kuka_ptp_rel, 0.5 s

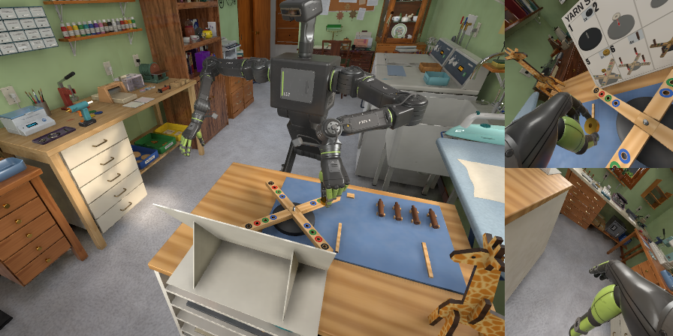R joints 63 91 -92 116 -135 34 -130, 396 -415 862, 0 0 -100, 100 0 0, 96, tips 15 -12 123, 21 106 124, 4 106 125, -13 107 122, -28 104 102. L joints 85 54 -92 100 49 -81 86, 554 320 960, 0 0 -100, -81 -59 0, 15, tips 15 -27 124, 15 -68 125, 7 -45 62, -10 -43 56, -22 -42 50. Torso joints 442. Base. Camera 1193 465 1503, -69 -46 -56, -54 84 -3

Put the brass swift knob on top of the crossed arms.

R: PTP_REL {A1 0.16, A2 0.23, A3 0.16, A4 0.27, A5 0.36, A6 0.23, A7 -0.29}
L: PTP_REL {A1 1.46, A2 -12.35, A3 -1.55, A4 -5.93, A5 0.93, A6 -1.52, A7 2.97}
L: GRIP(0.6)
SET_torso({t1 -1.9})
